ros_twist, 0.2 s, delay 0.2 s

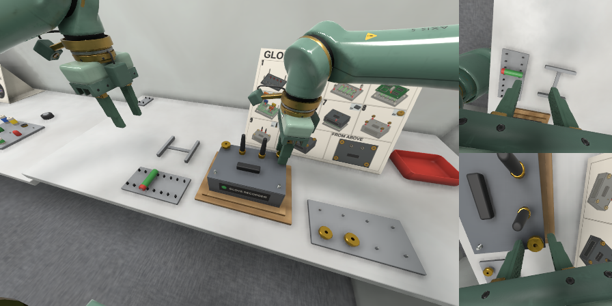R 537 -31 913, 0 0 -100, 99 12 0, 38. L 479 342 992, 0 0 -100, 100 0 0, 45. Base. Camera 235 22 1186, 68 19 -70, 27 -96 0

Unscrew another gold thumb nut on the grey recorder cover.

right_twist: {linear: {x: 0.000, y: -0.003, z: -0.004}, angular: {x: 0.00, y: 0.02, z: -1.16}}
right_gripper: {position: 0.038}
left_twist: {linear: {x: 0.000, y: 0.000, z: 0.000}, angular: {x: 0.00, y: 0.00, z: 0.00}}
left_gripper: {position: 0.045}
cmd_vel: {linear: {x: 0.000, y: 0.000}, angular: {z: 0.00}}
